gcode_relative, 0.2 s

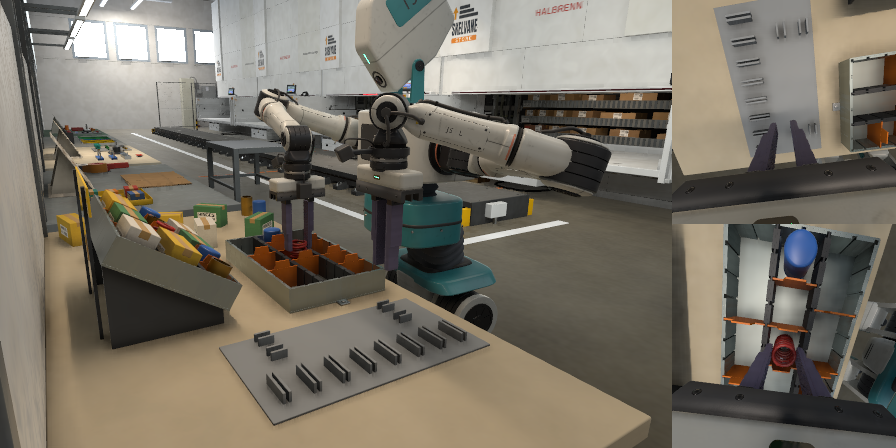R 372 7 918, 0 0 -100, -99 -12 0, 42. L 337 372 986, 0 0 -100, 12 -99 0, 24. Base. Camera 747 1058 1259, -40 -88 -25, -91 41 1

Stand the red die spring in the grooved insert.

T1 G91 G1 X0.5 Y-0.8 Z-4.3 A0.0 B0.0 C0.0 S32.4
